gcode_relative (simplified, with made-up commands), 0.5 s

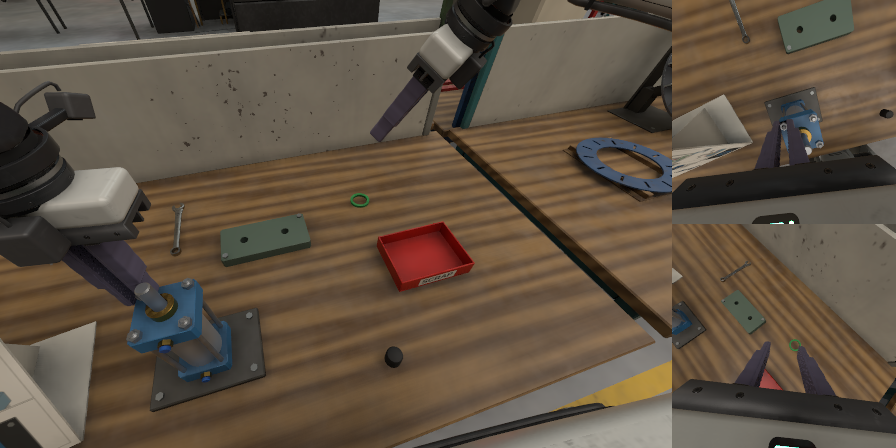R 565 -194 261, 35 35 -87, 71 -71 0, 50. L 361 189 189, 0 0 -100, -6 -100 0, 12. Base. Camera 147 -16 499, 66 -14 -74, -20 -98 0

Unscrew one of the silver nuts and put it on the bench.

T2 G91 G1 X0.1 Y0.3 Z0.3 A-0.1 B0.1 C58.6 S0.0
